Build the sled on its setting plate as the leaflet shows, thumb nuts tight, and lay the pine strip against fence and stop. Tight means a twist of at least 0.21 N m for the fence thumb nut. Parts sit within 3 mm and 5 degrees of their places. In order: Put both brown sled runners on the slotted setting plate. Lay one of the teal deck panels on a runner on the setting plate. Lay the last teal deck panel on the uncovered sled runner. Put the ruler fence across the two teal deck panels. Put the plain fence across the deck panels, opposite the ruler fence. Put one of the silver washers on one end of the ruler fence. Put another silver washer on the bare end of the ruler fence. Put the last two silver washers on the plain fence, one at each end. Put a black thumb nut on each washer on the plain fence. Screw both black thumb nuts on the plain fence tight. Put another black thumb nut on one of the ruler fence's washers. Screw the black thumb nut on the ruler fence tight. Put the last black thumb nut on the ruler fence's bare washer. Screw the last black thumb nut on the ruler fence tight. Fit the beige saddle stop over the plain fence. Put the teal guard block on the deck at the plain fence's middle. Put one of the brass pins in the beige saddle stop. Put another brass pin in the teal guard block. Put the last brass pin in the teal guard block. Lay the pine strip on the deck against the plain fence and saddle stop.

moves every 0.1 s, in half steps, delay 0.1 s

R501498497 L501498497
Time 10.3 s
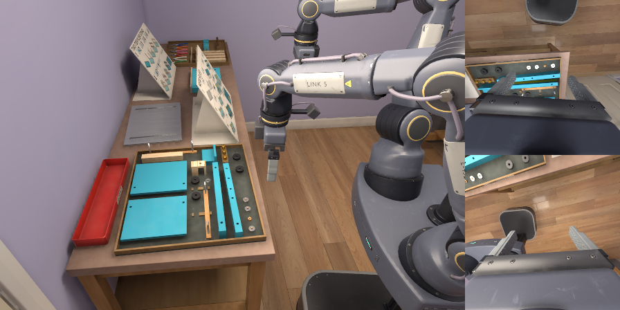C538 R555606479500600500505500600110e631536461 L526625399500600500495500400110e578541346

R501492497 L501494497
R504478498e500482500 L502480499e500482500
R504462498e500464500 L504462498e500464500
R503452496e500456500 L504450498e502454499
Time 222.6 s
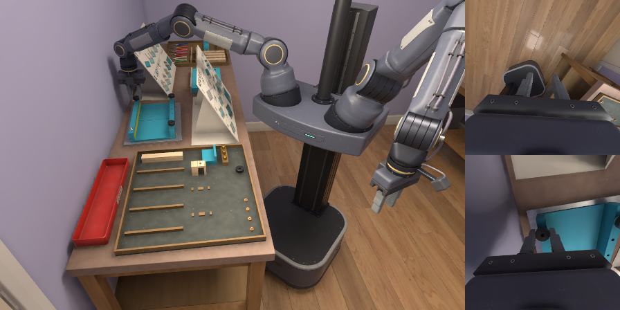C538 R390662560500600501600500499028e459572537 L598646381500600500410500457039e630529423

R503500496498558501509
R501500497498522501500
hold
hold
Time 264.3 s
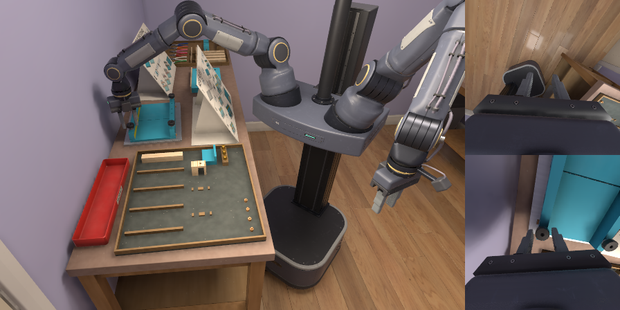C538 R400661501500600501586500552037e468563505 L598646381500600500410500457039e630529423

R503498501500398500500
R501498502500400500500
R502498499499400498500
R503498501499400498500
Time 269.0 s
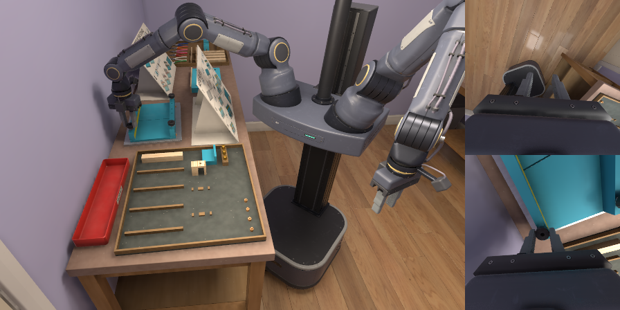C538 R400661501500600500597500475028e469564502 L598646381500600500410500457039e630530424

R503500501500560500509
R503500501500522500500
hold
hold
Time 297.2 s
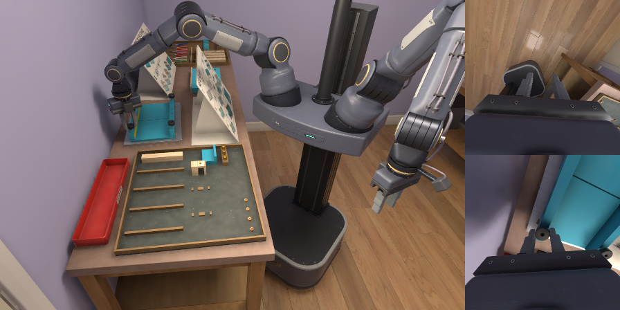C538 R400662500500600500582500557028e467564505 L598646381500600500410500457039e630529423

R501500502500562500500
R501500502500574500500
R501500502500572500500
R501500502500560500500
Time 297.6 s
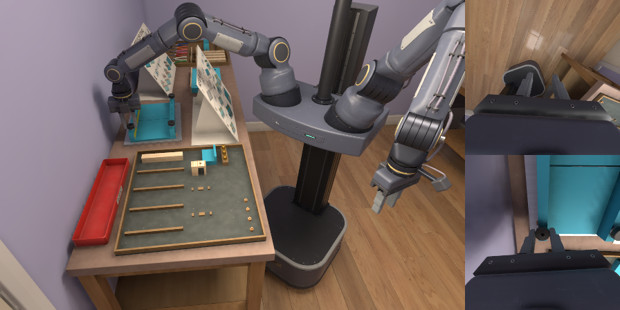C538 R400662500500600500598500518028e468564503 L598646381500600500410500457039e630529423

R504500503500544500500
R504500503500524500500
hold
hold
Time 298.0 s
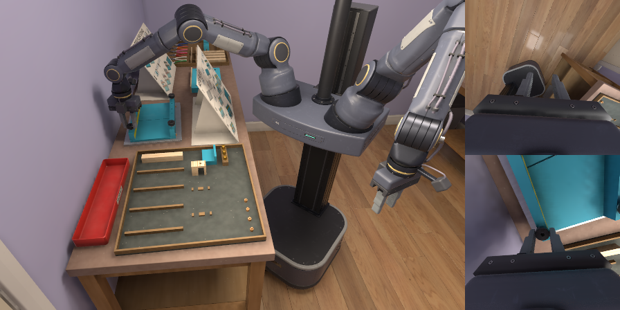C538 R400662500500600500600500490028e468565501 L598646381500600500410500457039e630529423

R501500502500500500514
R501500502500500500509
hold
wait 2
R503498501
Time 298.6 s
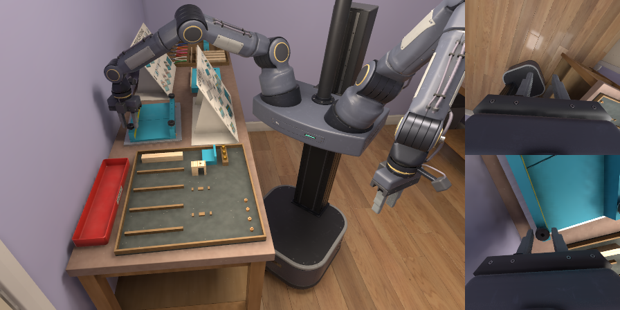C538 R400662501500600500599500490037e468565501 L598646381500600500410500457039e630529423

R503496501500492500500
R503496501500460500500
R503498501500426500500
R501500502500412500500
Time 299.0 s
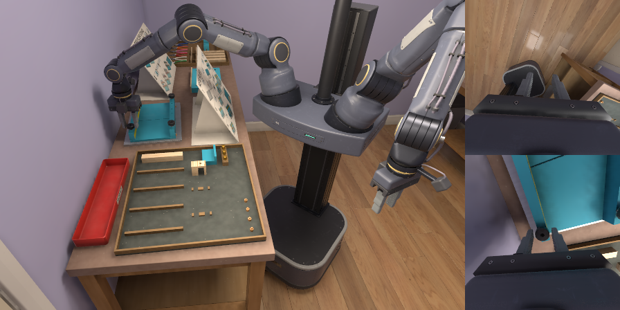C538 R400662501500600500600500503037e468565502 L598646381500600500410500457039e630529423

R501498502498408501500
R501498502498406501500
R503498501500406500500
R500498500500408500500
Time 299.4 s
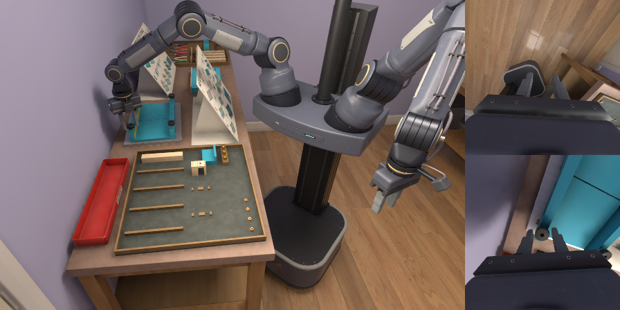C538 R400662501500600500576500565037e467563507 L598646381500600500410500457039e630529423

R500496500500408500500
R501498502500406500500
R503500501500406500500
R503498501500406500500
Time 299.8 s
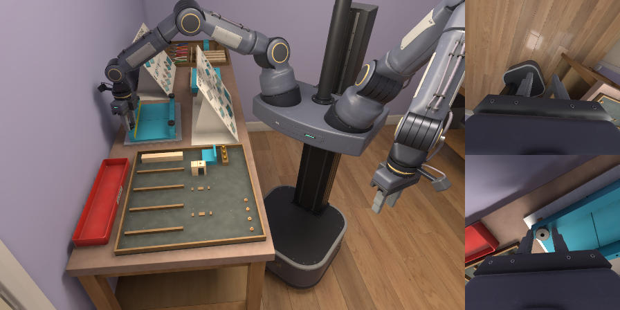C538 R400662501500600500516500599037e466562511 L598646381500600500410500457039e630529423

R503498501500412500500
R501498502500448500500
R501498502500480500500
hold
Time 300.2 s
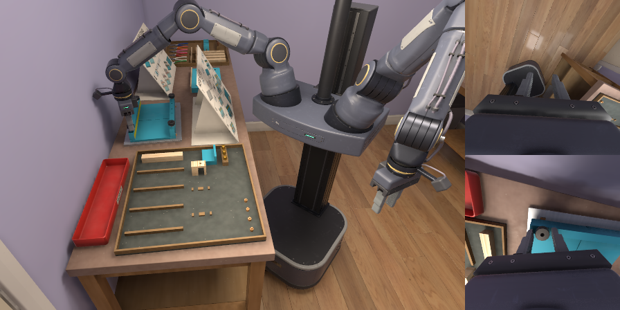C538 R400662501500600500459500591037e465562515 L598646381500600500410500457039e630529423

R503500501500500500483
hold
hold
hold
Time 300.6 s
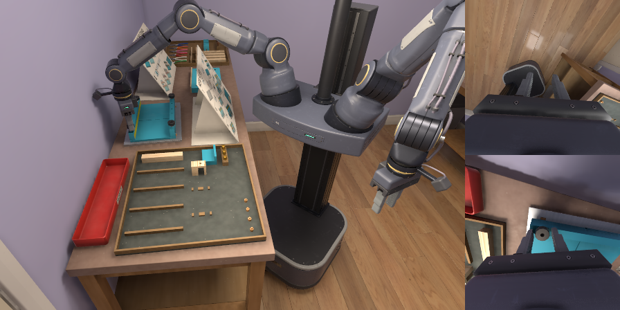C538 R400662501500600500458500591037e465562515 L598646381500600500410500457039e630529423

hold
hold
hold
R501498502500502500492
hold
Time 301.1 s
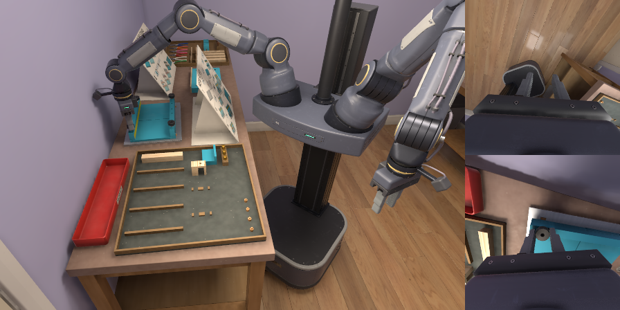C538 R400662501500600500458500591028e465562515 L598646381500600500410500457039e630529423

hold
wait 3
R503498501500530500500
R503498501500560500500
R503498501500572500500e505502475
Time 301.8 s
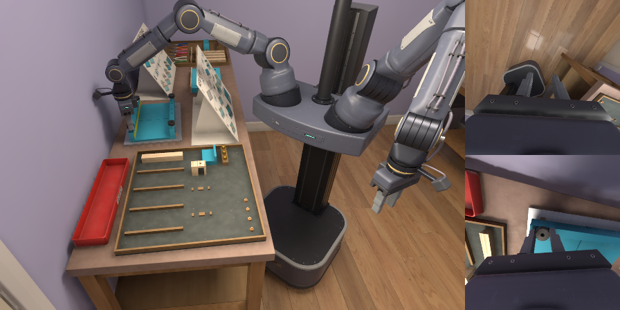C538 R400662501500600500466500594028e465562515 L598646381500600500410500457039e630529423

R503498501500570500500
R501498502500560500500
R501498502500544500500
R501498502501524502500
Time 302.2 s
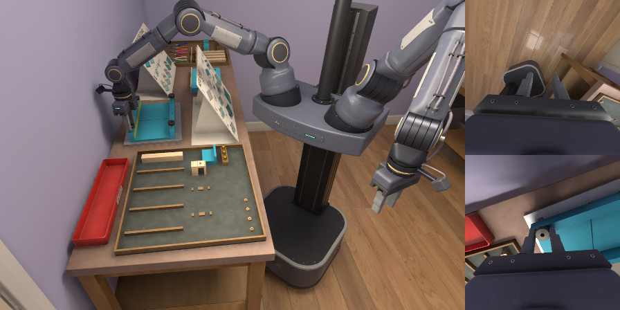C538 R400662501500600500517500599028e466562510 L598646381500600500410500457039e630529423

hold
hold
R501498502500530500500
R501498502500560500500
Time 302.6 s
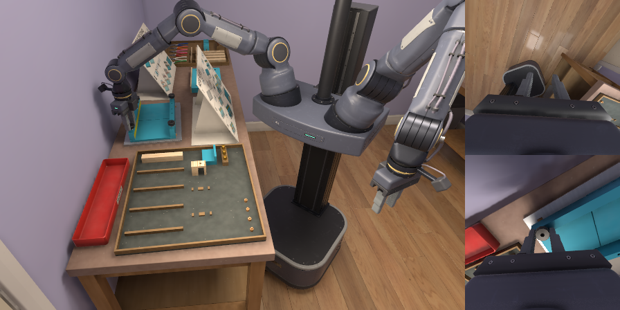C538 R400662501500600500527500596028e466562510 L598646381500600500410500457039e630529423

R503498501500572500500
R503498501500572500500
R503498501500560500500
R501498502500542500500
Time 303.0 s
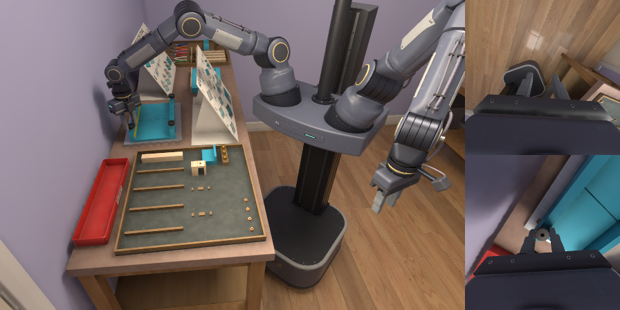C538 R400662500500600500570500572028e467563507 L598646381500600500410500457039e630529423

R501498502500524500500
hold
R503496501500502500500
hold
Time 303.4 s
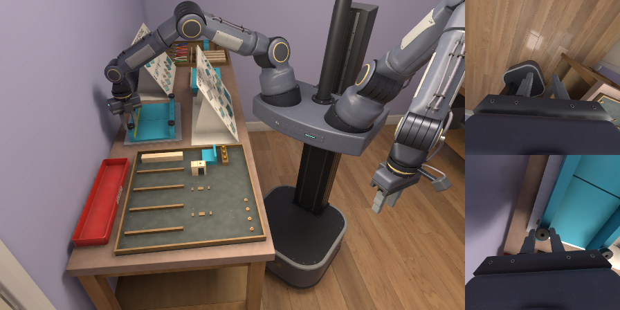C538 R400662500500600500582500557028e467564505 L598646381500600500410500457039e630529423

hold
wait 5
R502496504500530500500
R502496504500562500500
R503496501500574500500
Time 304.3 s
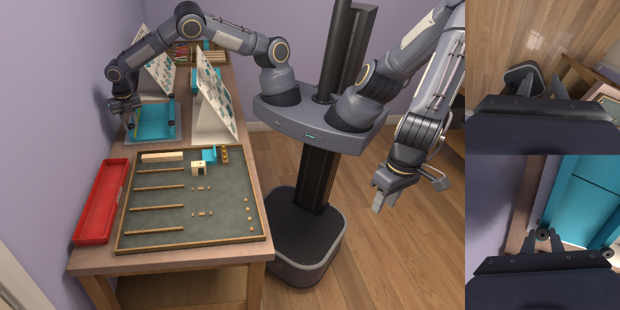C538 R400662500500600500587500550028e467563505 L598646381500600500410500457039e630529423

R503496501500572500500
R503496501500560500500
R503496501500544500500
R503496501500526500500
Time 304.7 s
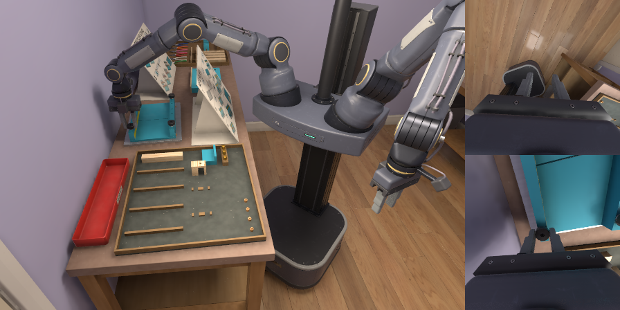C538 R400662500500600500600500501028e468564502 L598646381500600500410500457039e630529423

hold
hold
R504496503500502500515
R504496503500502500511
hold
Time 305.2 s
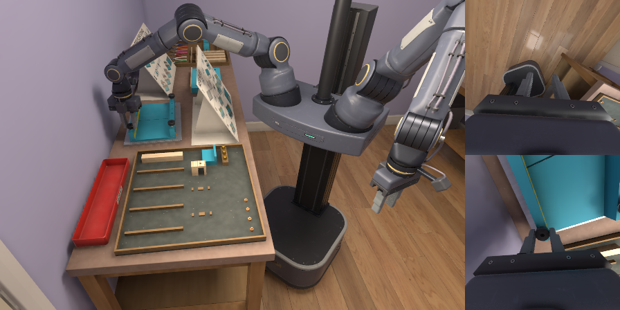C538 R400662500500600500600500490028e468565501 L598646381500600500410500457039e630529423

hold
hold
hold
R500500500
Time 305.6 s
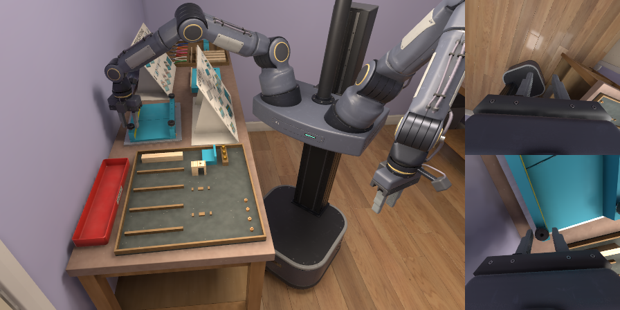C538 R400662501500600500599500490039e468564501 L598646381500600500410500457039e630529423

hold
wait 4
R501500502
hold
hold
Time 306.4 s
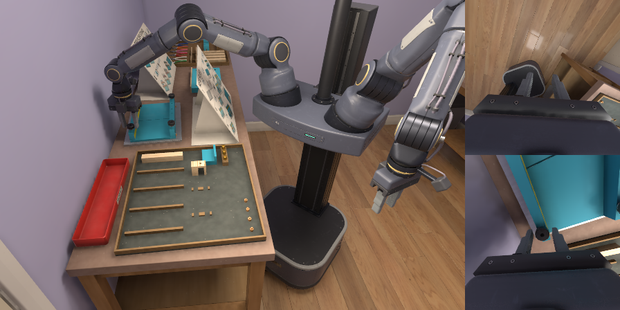C538 R400662501500600500599500490039e468565501 L598646381500600500410500457039e630529423

hold
R505472497
R512444492500498500525
R532434480500496500500
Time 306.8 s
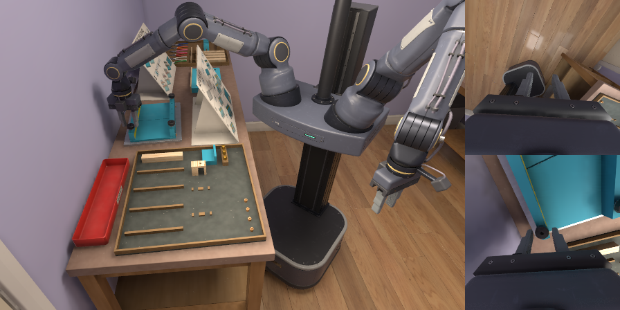C538 R400659500500600500599500490039e469564501 L598646381500600500410500457039e630529423

R556444464500496500500
R573470448503494501500
R584494440502492499500
R592508434500492500500e557466461
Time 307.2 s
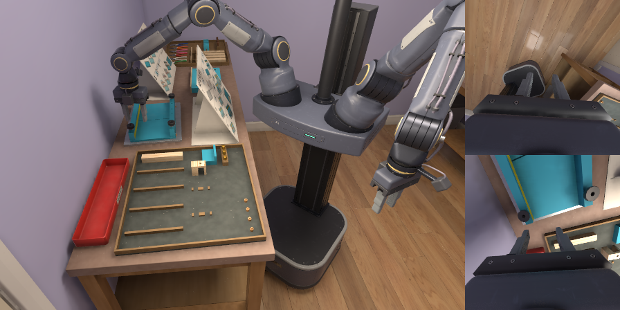C538 R413650491500600501600500494062e478551498 L598646381500600500410500456039e630529423

R591510437500494500500
R593512436500492500500
R590512438500492500500
R590512438499492498500
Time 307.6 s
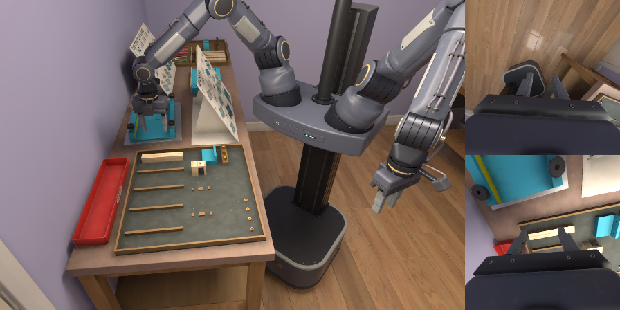C538 R433652477499600500600501500064e491544491 L598646381500600500410500457039e630530423

R591512437499492498500
R591512437500492500500
R592512434502492499500
R589510436502492499500
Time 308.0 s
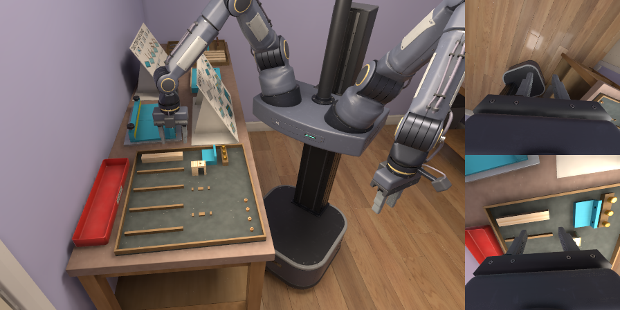C538 R452655463499600501600501506064e502541484 L598646381500600500410500457039e630529423

R586510440500492500500
R574510450
R557508463499496498500
R529504481
